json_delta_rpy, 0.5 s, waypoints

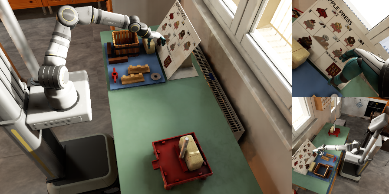R 579 259 159, 12 6 -99, 99 4 12, 66, tips 12 0 105, 18 78 106, 4 79 106. Base. Camera 289 -747 987, 14 61 -78, 98 -22 1

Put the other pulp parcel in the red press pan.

{"arm": {"position": {"x": -0.5, "y": 95.0, "z": -12.9}, "rotation": {"roll": 5.1, "pitch": -0.6, "yaw": 0.4}, "thumb": {"thumb_x": 0.1, "thumb_y": 0.0, "thumb_z": 0.0}, "index": {"index_x": 0.0, "index_y": 0.2, "index_z": 0.0}, "middle": {"middle_x": 0.0, "middle_y": 0.2, "middle_z": 0.0}}}
